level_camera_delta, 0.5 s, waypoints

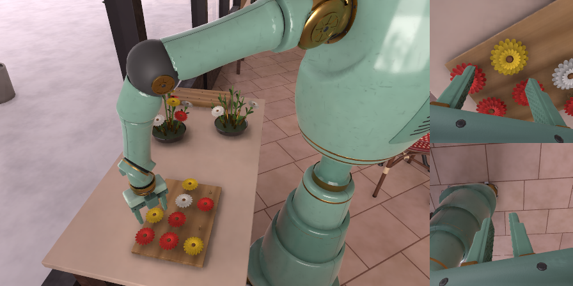R 552 547 1006, 0 100 0, 83 0 56, 22. L -190 658 471, 2 100 3, 80 -4 60, 69. Base. Camera 1551, 0 63 77, 100 0 0

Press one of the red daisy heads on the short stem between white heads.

R500500500 L478522447497500502500 B500500500
